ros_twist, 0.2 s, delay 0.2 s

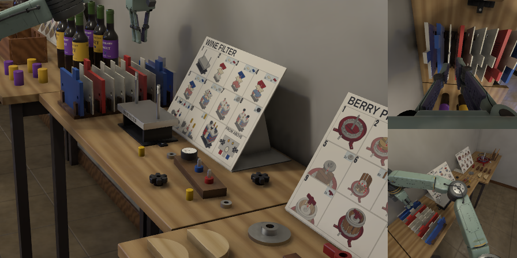R 764 175 229, 0 0 -100, -89 -45 0, 15. Base. Camera 733 -1874 655, 10 93 -34, 99 -10 3

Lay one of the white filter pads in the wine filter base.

twist: {linear: {x: 0.000, y: 0.000, z: 0.000}, angular: {x: 0.00, y: 0.00, z: 0.00}}
gripper: {position: 0.015}
cmd_vel: {linear: {x: 0.008, y: 0.072}, angular: {z: -0.11}}
